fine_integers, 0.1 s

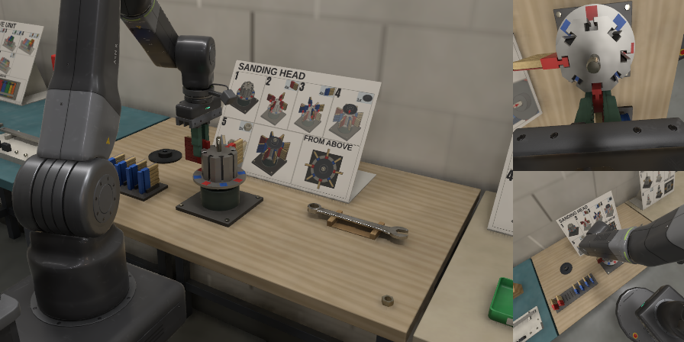R 512 77 131, 0 0 -100, -100 5 1, 11. Base. Camera -416 -582 603, 79 44 -42, 49 -87 1
51196,7715,13074,21622,-22751,-65,1098,0,0,0

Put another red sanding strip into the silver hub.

51248,7662,12407,21623,-22755,-76,0,-12,12,0
